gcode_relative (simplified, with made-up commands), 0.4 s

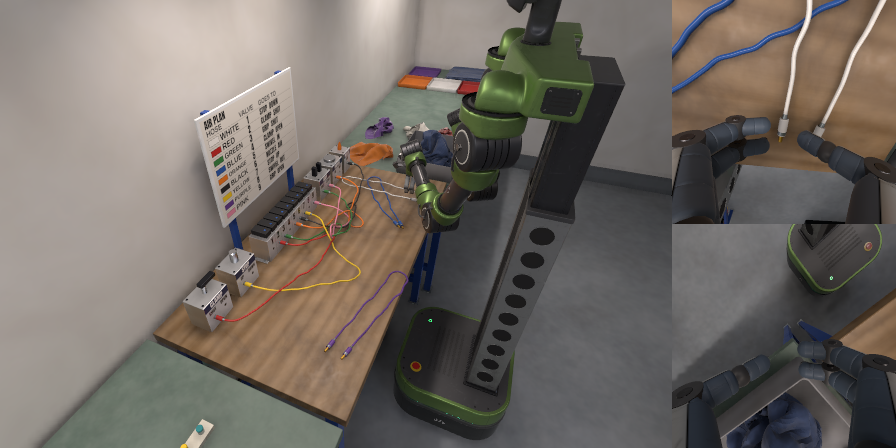R 161 -525 102, -14 10 -99, 57 82 0, 27, tips 0 -22 129, 12 21 131, -12 21 130. L 353 -288 60, -1 -3 -100, 6 -100 3, 26, tips 0 22 130, 12 -21 131, -12 -21 131. Base. Camera 56 1094 969, 34 -71 -62, -91 -41 -3

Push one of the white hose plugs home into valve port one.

T1 G91 G1 X0.0 Y0.0 Z0.0 A0.0 B0.0 C0.0 S27.3
T2 G91 G1 X-0.1 Y0.5 Z-6.6 A0.0 B0.0 C0.6 S26.3
